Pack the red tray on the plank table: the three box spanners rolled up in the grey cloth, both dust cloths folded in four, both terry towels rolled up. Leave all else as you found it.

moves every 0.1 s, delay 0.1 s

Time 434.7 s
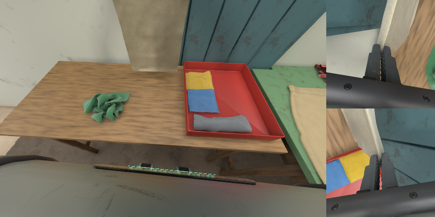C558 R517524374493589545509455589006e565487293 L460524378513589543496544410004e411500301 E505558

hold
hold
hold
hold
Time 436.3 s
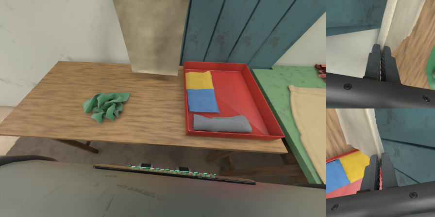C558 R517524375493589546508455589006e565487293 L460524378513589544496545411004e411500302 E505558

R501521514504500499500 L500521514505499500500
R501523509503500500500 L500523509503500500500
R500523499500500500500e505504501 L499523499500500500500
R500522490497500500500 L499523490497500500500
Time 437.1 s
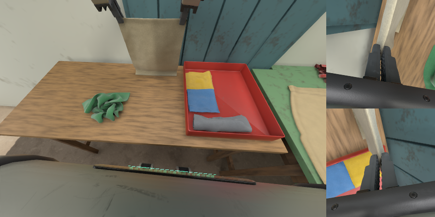C558 R517543370493591542508459591006e570492295 L460543374513590541496542409004e405507301 E505558

R498529466489499500500 L498528466489500501500
R498529466488499500500 L497529466488501501500
R498528466488499501500e508505500 L497529465487501501500
R498528466488499501500 L498529465487501501500
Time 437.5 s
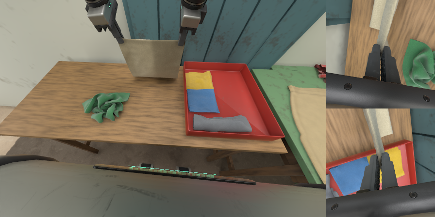C558 R516555356492596527508474596006e575494295 L459555360512596527495527404004e400511298 E505558

R498529466488500500500 L498529466487501501500
R499529467488500500500 L498529466487500501500
R498528467488499501500 L497528467487500501500e494507496
R498527467488499501500 L497527467488501501500e493506495
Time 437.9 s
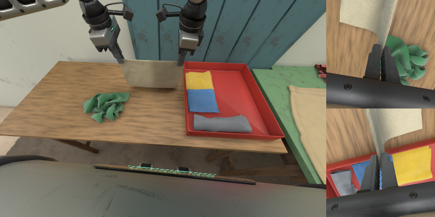C558 R515566344491599512507488599006e578498295 L459566348511599511494512401004e396515296 E505558

R499527467489500500500 L498526467489501501500
R498527467489500500500e503510502 L498527467489501501500
R498527467490499501500e502510502 L498527467490500501500
R498526468490499501500 L497527467490500501500
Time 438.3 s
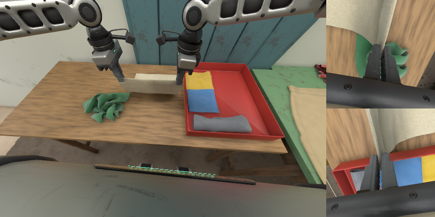C558 R514579328489599494507507600006e580503296 L457579332509599493493494400004e394519294 E505558

R499527468489499500500 L498527468489501500500
R499528470489499500500 L498529469488501500500
R498531471488499501500 L498532470488501501500
R498534471488500501500 L498533472488501501500e501512501
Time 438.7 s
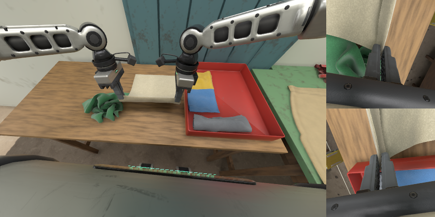C558 R514590315489597479505522597006e581509298 L457591318509597478492478403004e391524293 E505558

R499532476487500501500 L498531477487501501500
R499526483486499501500 L499526483486500501500
R500522492485499501500 L500522491484501501500
R500519499484499501500e485524505 L500518498483501501500
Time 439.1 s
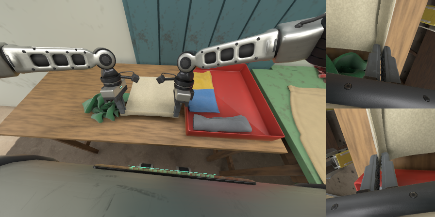C558 R513603306487591460504541591006e579521300 L456603309507591459492460409004e393530294 E505558

R501516505484499501500e483524504 L499516505483501501500
R501513509484499501500 L499514509484501501500
R501511510484499501500 L500511511484501501500
R501508510485499501500 L501507510485501501500
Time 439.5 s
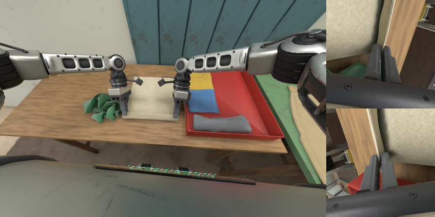C558 R513610308486578439502561579006e573533302 L456610312505578438491439422004e402537300 E505558

R501504506490500500500 L500503506491500501500
L500501502497500501500
hold
hold
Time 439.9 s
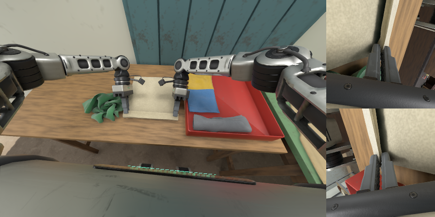C558 R513611310486570430501571571006e565540302 L456611314505571430492430429004e410541304 E505558

hold
hold
R500500501 L500500501499500500514
R499499501500499500506 L500500501499500499508
R499499501 L500500501
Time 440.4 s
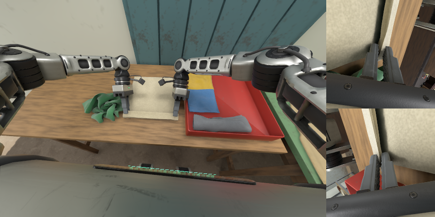C558 R513611310486571431501570571010e565540302 L456611314504570429492430430018e410541304 E505558

R499499502 L500499502
R500499507 L501499506
R500498511 L502498511
R500497513501500500500 L501497514
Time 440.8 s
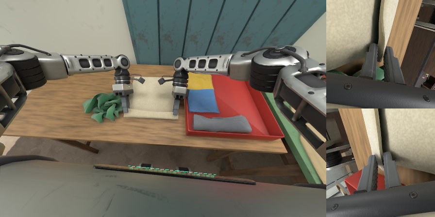C558 R513611312487571430501570571012e564540302 L456611316505570429491430430012e411542305 E505558

R500495513503500500506 L501495514502500500506
R501491513507501500500 L501491513508500500500
R501487511511501499503 L501487511512500499503e487481498
R501487506514501499500e518473502 L500487505514499499500e481482495
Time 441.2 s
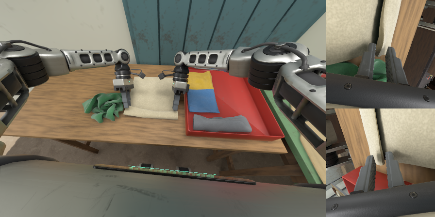C558 R513608318486575436501565576021e563538302 L457608321505575434491435425021e413540306 E505558

R500490500515501499503 L500490499514499500503e478485490
R500490497514501499500 L499491497514499499500e477486488
R500491496514500499500 L500491496514499499500
R500494494515501499500 L499493494515499499500
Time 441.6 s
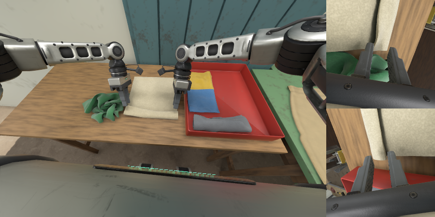C558 R513603318487587453503548588024e571527302 L457603322507587451491452413024e404533302 E505558

R500496492516501499503 L499496492516499499503
R499497491516501499500 L499498491516499499500
R499498491516501499500 L500498491516499499500
R500500491517501499500e502476496 L500501491517499499500
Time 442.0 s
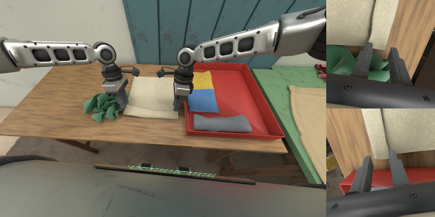C558 R513601315488596475505526597027e578518300 L457601318509596473492474404027e395529296 E505558

R500503491517501499500 L499504491517499499500
R499504492517500499500 L499504492517499499500
R499505492517500499504e495488499 L500505492517499499504
R499505493515501499500e498496500 L500506493515500499500
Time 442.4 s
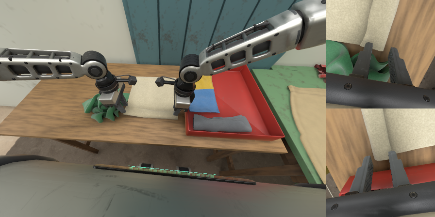C558 R513603311490600500506500600027e578509299 L456603315510599499493499400028e388528288 E505558

R500506494514501499500e495503502 L500507495513500499497
R500508496513501499500e493503503 L499507496513499499500
R500507496512501500500e492503503 L500506496512499499500
R499504497507501500500 L500504497508500500500
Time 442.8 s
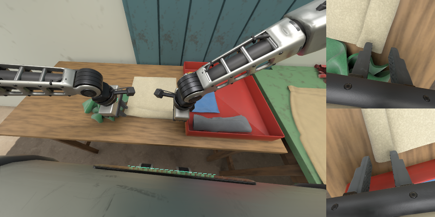C558 R513606308491597521507480598031e576508299 L456606312512597519495520402028e384530283 E505558

R500501499503500500500 L500501499503500500500
R500500501501500500503
hold
R500500500500500500495
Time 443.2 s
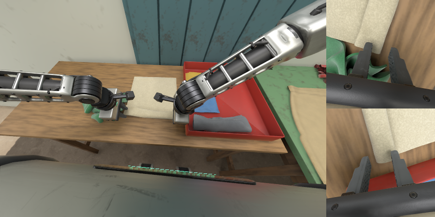C558 R513606308491596526508475597034e574509300 L456606312512596523495524403028e383531282 E505558

R500500500
hold
hold
R499509503 L501509506501500500500
R499518506501500500500 L502518512502500500500
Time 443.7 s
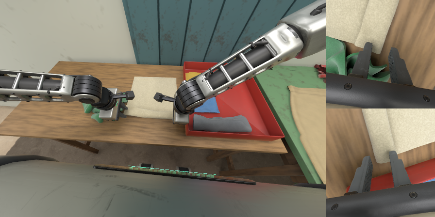C558 R513606308491596525507475597028e574509300 L456606312512596523495524403028e383531282 E505558

R500519505 L502519509502500500500
R500513502502500500493 L501513503502500500494
R500507498 L500507498
R500503497501501500494e503509500 L500503497501500500490
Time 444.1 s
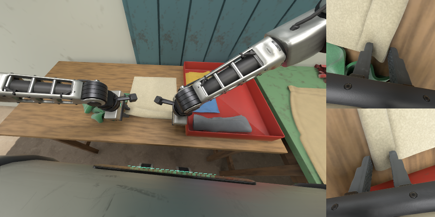C558 R513613310491596526507474596028e573515301 L457613315512596526495526404026e385534284 E505558

R500501496 L500501496500500500490e499498500
R500501496500500500492 L499501496500500500496
R500502496 L500501497
R500503496 L500502496
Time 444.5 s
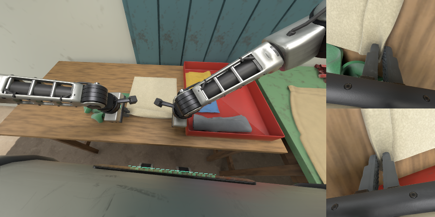C558 R513613308492596528508472596008e574517301 L457614314512596527495528404007e385534284 E505558

hold
L499501499
hold
R500502499499500500505 L500501500500500500505
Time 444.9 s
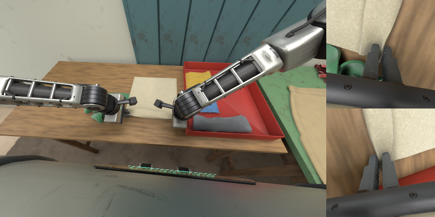C558 R513614308492595529508472596008e574517301 L457614313512596527495528404007e385534284 E505558

hold
R500501500499500500497 L500501500500500500497
hold
R500501500500500500497
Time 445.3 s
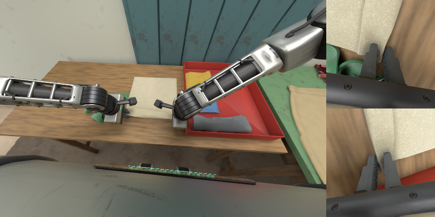C558 R513614307492596528508473596012e574517301 L457614313512595527495528404012e385534284 E505558

L500500500499500500497
hold
hold
hold
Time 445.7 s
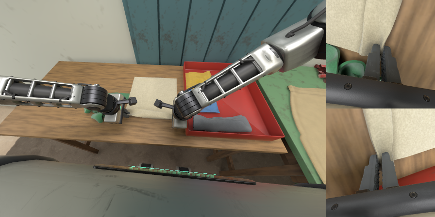C558 R513614308492596528508472596007e574517301 L457614313512596527495527404005e385534284 E505558

hold
R501496501492499500500e510500497 L498494502493500501500
R502491502485499500500e517498495 L498487503486500501500
R502489506482499501497 L499484506483500501500
R502489508482499501500 L500485508482501501500
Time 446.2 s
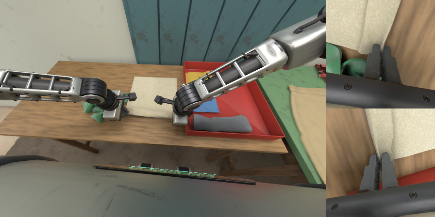C558 R513611308491598518507483598006e577516300 L456611313512598517495518402005e385532285 E505558

R501489510483499501500 L500487511482501501500
R501491511483499501500 L500489513483501502500
R501494512482499501500 L500491514483501502500
R502496513482499501507 L501494515482501501500
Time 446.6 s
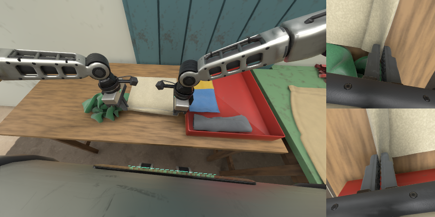C558 R513607312489599493506508600004e580517299 L456605318510599492493492401005e390528291 E505558

R501498513482499501500 L501497516482501501500e524501521
R501500514483499501500 L500500516483501501500e526503521
R501502513483499501500 L500504515483501501500
R502505512483499501500 L500507513483500502500
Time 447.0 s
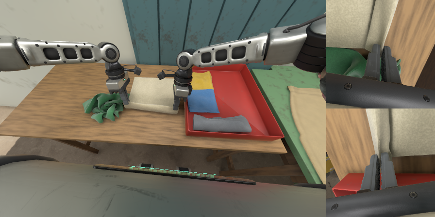C558 R513606317487595470505531595005e576525301 L457604323508595469492470405005e400530299 E505558

R501506511483499501500 L500508512483500502500
R501508508483499501500 L500510510483501501500
R501509506483499500500 L500512507483501501500
R501508504484499500500 L500512504485501501500
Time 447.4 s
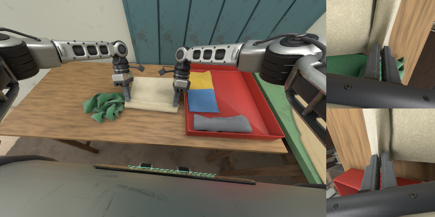C558 R514608322486582444502557582005e566536302 L457607329506582443492444418005e413536307 E505558

R501505501490499500500 L499507502491500501500
L499503501497500501500
hold
hold
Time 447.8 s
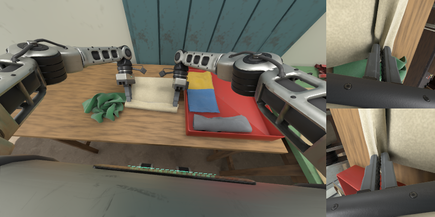C558 R514610323486572432501569573005e554544302 L458610330505573431492432427005e423542309 E505558

R501501506502500499500 L499500506502500500500
R502500510505501499500 L499500510504500500500
R502500513507501499500 L499500513506500500500
R502500513507500499500 L499499514507500500500
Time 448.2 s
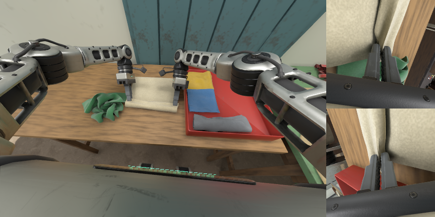C558 R514610325486574435501566575005e554543302 L458610332505574433491434425005e424541310 E505558

R501497509 L499497510
R501494504e500492501 L499494504
R501494496498500500500 L499493496498500501500
R501495490495500500500 L498495489495500501500
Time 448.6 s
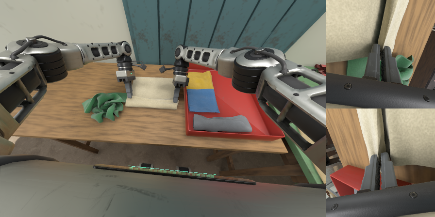C558 R514609328487578439502562579005e554541302 L458609336506578438491438422005e424540310 E505558

R500499487494500501500 L498499487494500501500e498499499
R500502487495500500500 L498502488495500501500
R500505491496500500500 L499505492
R501507496 L499507496499500500500
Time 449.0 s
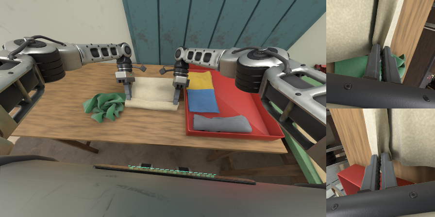C558 R514609324486574434502567574005e556541302 L457608331505574433492433426005e423540310 E505558

R501505499 L499505500
L499502500
hold
hold
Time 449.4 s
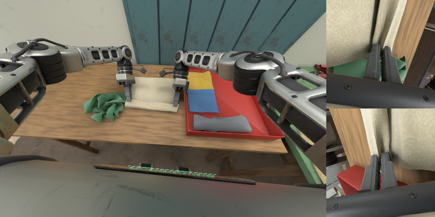C558 R514610323486573433501568573005e555543302 L457610330505573432492432427005e423541309 E505558

R500497497506500499500 L499496497505500500500
R500494494512500498500 L499492494510500500500
R500492490515500498500 L498489491513500500500
R500493489514500499500e531472499 L498491489514499500500
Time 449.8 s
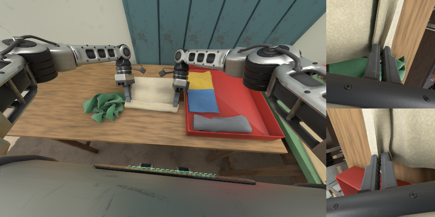C558 R514609322487578439502562579005e562538302 L457609329505578437491438422005e417538308 E505558

R500495489514501499500 L499494489515499499500
R500497490513501499500 L499496491514499499500
R500499494508501500500 L499497495509500500500
R501500498503500500500 L500499498503500500500
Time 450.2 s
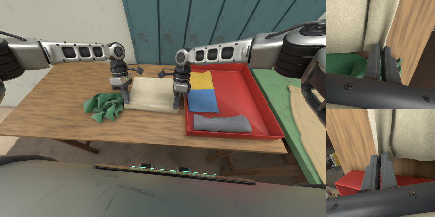C558 R514607318488588454504546589005e573528302 L457606325507588452492453412005e405532302 E505558

R501500500
hold
R500500500500500500514 L499500500500500500512
R500500500500500500512
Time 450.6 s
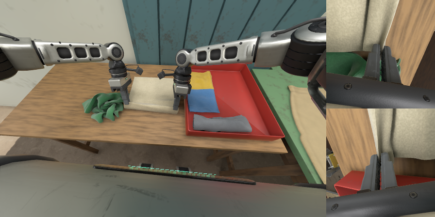C558 R514607317488590459504542591005e574527302 L457606324507590457492457410005e403532302 E505558

hold
hold
hold
hold
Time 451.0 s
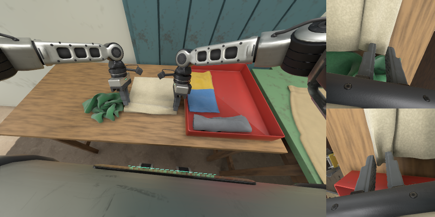C558 R514607317488590459504542591017e574527302 L457606324507590457492457410017e403532302 E505558

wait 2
L501498500507499500506e493493496
L501497500513499499511
L501496499516499499500
L501497498516499499511
